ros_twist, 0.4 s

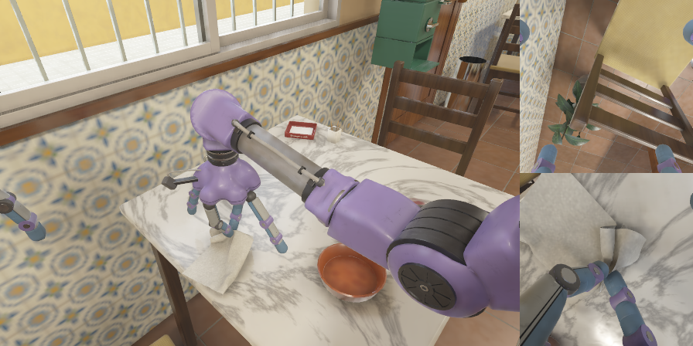R 677 -332 809, -1 0 -100, 17 -98 0, 0, tips 0 -10 181, 116 0 177, 3 7 182, -128 0 172. L 799 75 998, 6 5 -100, -47 -88 -7, 195, tips 0 110 179, 110 0 179, 0 -110 179, -110 0 179. Camera 269 5 1326, 56 -60 -58, -74 -67 -3

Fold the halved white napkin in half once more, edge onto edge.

right_twist: {linear: {x: 0.023, y: -0.167, z: -0.047}, angular: {x: 0.01, y: -0.01, z: -0.06}}
right_gripper: {position: 0.000}
right_thumb: {thumb_x: 0.000, thumb_y: 0.000, thumb_z: 0.000}
right_index: {index_x: 0.000, index_y: 0.000, index_z: 0.000}
right_middle: {middle_x: 0.000, middle_y: 0.000, middle_z: 0.000}
right_ring: {ring_x: 0.000, ring_y: 0.000, ring_z: 0.000}
left_twist: {linear: {x: 0.000, y: 0.000, z: 0.000}, angular: {x: 0.00, y: 0.00, z: 0.00}}
left_gripper: {position: 0.195}
left_thumb: {thumb_x: 0.000, thumb_y: 0.000, thumb_z: 0.000}
left_index: {index_x: 0.000, index_y: 0.000, index_z: 0.000}
left_middle: {middle_x: 0.000, middle_y: 0.000, middle_z: 0.000}
left_ring: {ring_x: 0.000, ring_y: 0.000, ring_z: 0.000}
